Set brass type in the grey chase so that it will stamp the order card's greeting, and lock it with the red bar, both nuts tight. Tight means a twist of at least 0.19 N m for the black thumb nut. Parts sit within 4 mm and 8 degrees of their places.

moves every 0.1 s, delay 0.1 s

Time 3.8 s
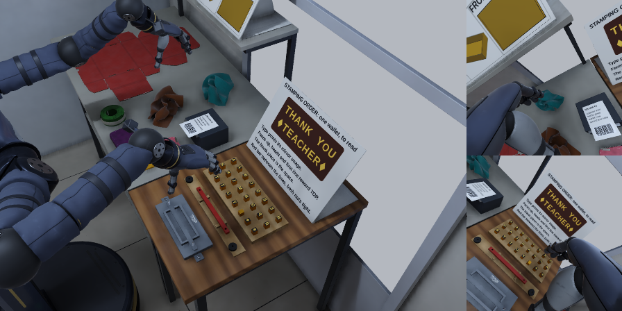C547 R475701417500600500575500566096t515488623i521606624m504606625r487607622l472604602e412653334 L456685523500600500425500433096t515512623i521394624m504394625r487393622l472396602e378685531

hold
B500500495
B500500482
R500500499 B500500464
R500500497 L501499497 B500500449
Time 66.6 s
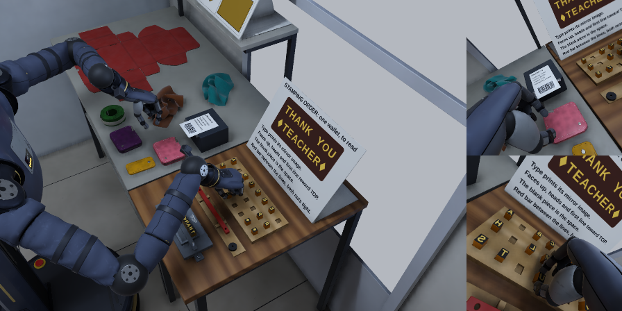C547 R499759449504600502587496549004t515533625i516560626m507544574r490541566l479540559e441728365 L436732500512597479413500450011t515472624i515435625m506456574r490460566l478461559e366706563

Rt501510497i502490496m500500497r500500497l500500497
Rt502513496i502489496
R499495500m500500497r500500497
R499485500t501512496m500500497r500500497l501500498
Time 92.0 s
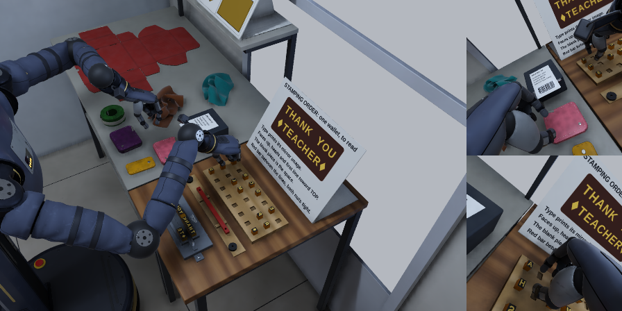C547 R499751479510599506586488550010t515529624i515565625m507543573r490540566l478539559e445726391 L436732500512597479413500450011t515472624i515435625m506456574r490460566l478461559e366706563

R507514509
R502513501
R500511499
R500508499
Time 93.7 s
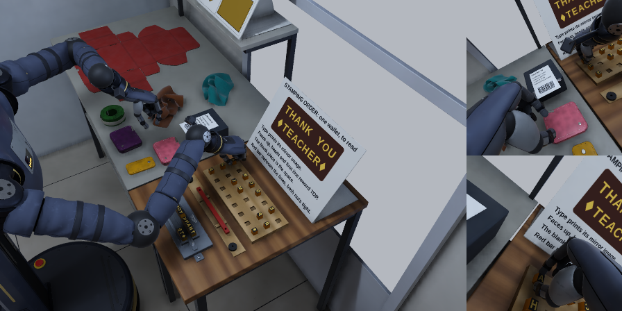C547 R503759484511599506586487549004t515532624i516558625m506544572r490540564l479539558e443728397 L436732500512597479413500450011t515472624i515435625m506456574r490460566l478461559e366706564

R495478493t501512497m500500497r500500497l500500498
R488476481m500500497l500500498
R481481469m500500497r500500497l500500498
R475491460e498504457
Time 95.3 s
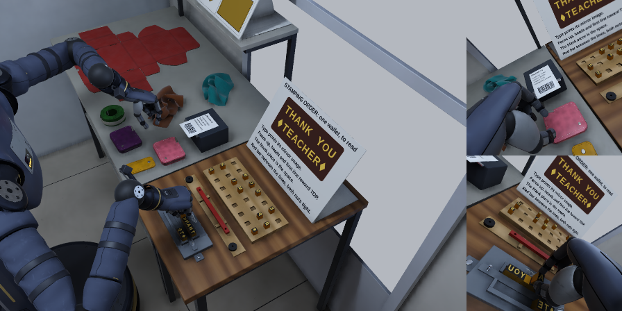C547 R464750424511599507586487549003t515533624i516558625m506545562r490543556l478542551e422719330 L436732500512597479413500450011t515472624i515435625m506456574r490460566l478461559e366706564

R499513494
R501507498
hold
hold
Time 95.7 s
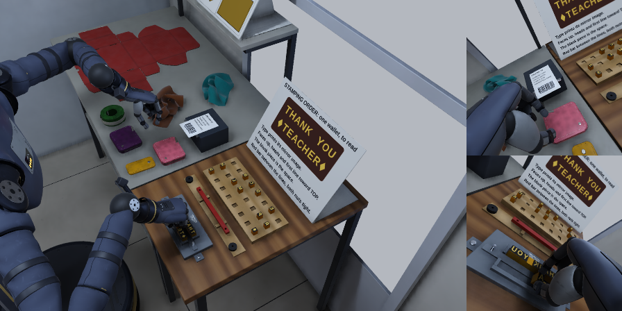C547 R462755419511599506586487549003t515533624i516558625m506545562r490543556l478542551e418716325 L436732500512597479413500450011t515472624i515435625m506456574r490460566l478461559e366706564

hold
R500502500499502502500
R500504499498504504500
R499504499498503503500
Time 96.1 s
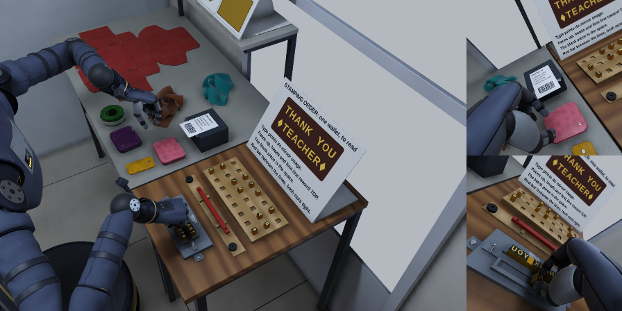C547 R462755419510599506587489548003t515533624i516558625m506545562r490543556l478542551e418717326 L436732500512597479413500450011t515472624i515435625m506456574r490460566l478461559e366706564

R499503499
R500503499
R500503499
R500502500t502511497
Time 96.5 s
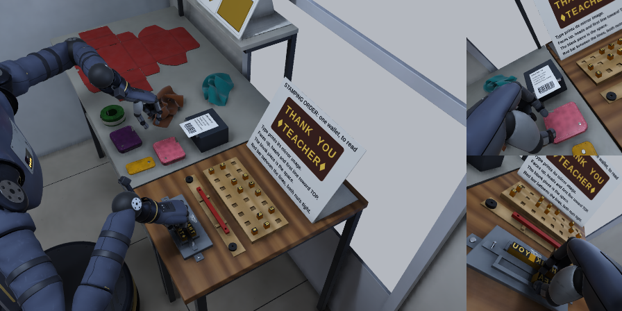C547 R462757419507600504588492546003t515534624i516558625m506545562r490543556l478542551e419718327 L436732500512597479413500450011t515472624i515435625m506456574r490460566l478461559e366706564

hold
hold
hold
R499500500t501506498i500495498
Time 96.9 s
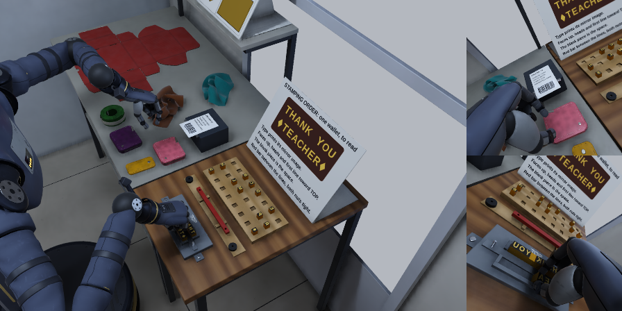C547 R462757419507600504588492546003t515533624i516558625m506545562r490543556l478542551e419718327 L436732500512597479413500450011t515472624i515435625m506456574r490460566l478461559e366706564

R499501499t499500500i500499500
R499500499t500498500i500501500
Rt500497500i500502500
R500496500t500497500i500503500
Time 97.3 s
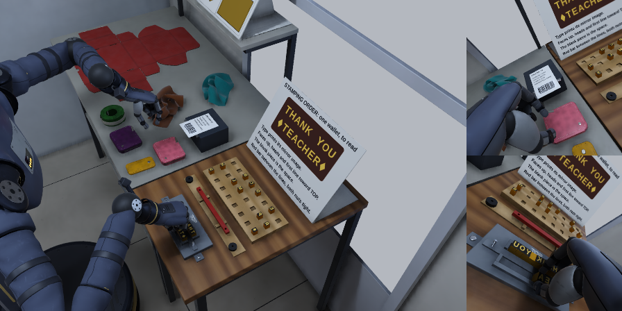C547 R462758419507600504588492546005t515532624i516560626m506545562r490543556l478542551e418718326 L436732500512597479413500450011t515472624i515435625m506456574r490460566l478461559e366706564

R501493501
R504487503t500499500
R510483508i500501500m500500502r500499502l500499501
R521487516i499501500m500497504r501496503l501497503
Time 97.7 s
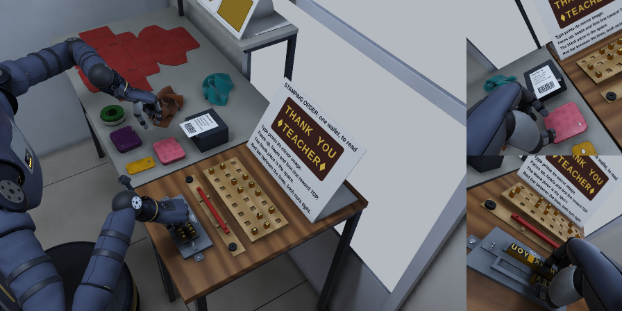C547 R463754419507600504588492546009t515530624i516563626m506545562r490543556l478542551e420718327 L436732500512597479413500450011t515472624i515435625m506456574r490460566l478461559e366706564

R531493523500499500500t500499500m500499505r500498506l500499504
R536498527501499499500i499501500m500499508r500499504l500499503
R538500529r500500503l500501504e522511534
R538500530501499498500r500501504l501499504
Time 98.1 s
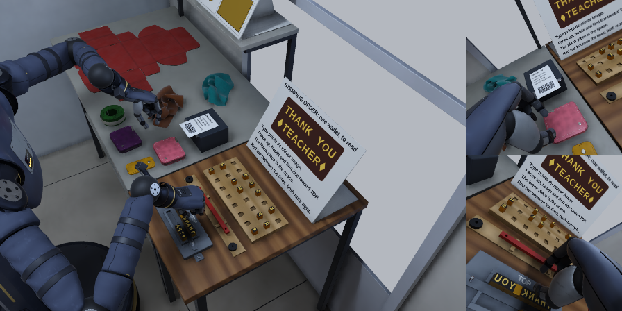C547 R475751428507600504588492547010t515529624i515564626m506543568r490540561l478540554e428724339 L436732500512597479413500450011t515472624i515435625m506456574r490460566l478461559e366706564

R539499529m500500502l501499504
R539500529501499498500m500500502r500501503
R539500529m500500502r500500502
R539500529501499498500
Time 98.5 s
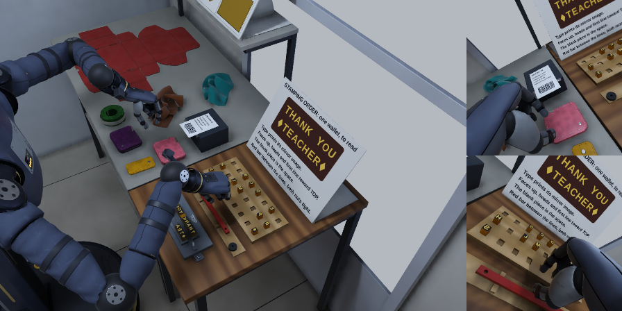C547 R492750441509599505587490548010t515529624i515565626m506543572r490541565l479539559e437727355 L436732500512597479413500450011t515472624i515435625m506456574r490460566l478461559e366706564

R538500529r500499501
R537501528
R534504525500500498500
R525508518
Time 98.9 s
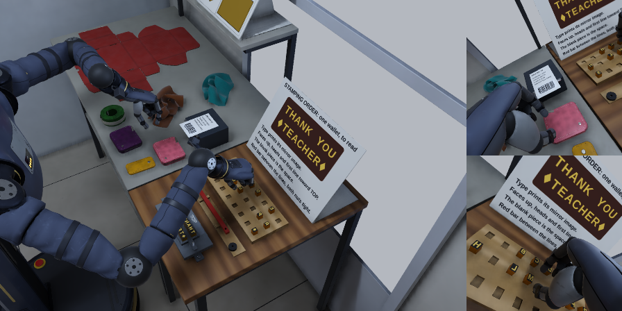C547 R509751454509599506586489549010t515529624i515565626m506543574r490540566l479539559e443726372 L436732500512597479413500450011t515472624i515435625m506456574r490460566l478461559e366706563

R516512511
R508513505501500499500
R502513501
R500511499
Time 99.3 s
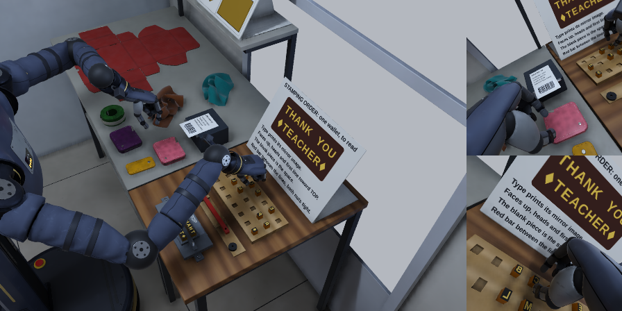C547 R517755460511599506586488550010t515529624i515565626m506543574r490540566l479539559e445726380 L436732500512597479413500450011t515472624i515435625m506456574r490460566l478461559e366706564

R500507500
R500504500
hold
hold
